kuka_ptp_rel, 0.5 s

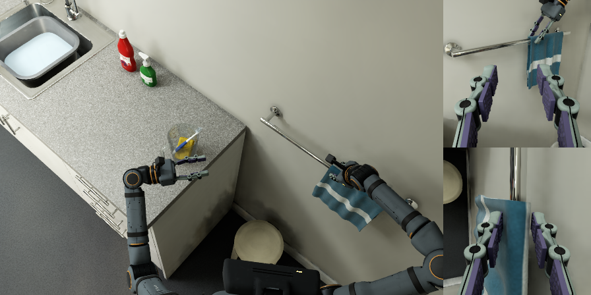R joints -1 128 117 106 -44 163, 527 -359 225, 53 -1 -84, 64 -64 42, 32. L joints 32 21 88 113 -84 120, 559 112 259, 9 -99 9, -100 -9 0, 44. Torso joints 705. Camera -105 162 1505, 50 -8 -86, -9 -100 5

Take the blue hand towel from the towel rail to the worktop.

R: PTP_REL {A1 0.49, A2 -0.99, A3 0.37, A4 -1.20, A5 -0.33, A6 0.66}
R: GRIP(14.2)
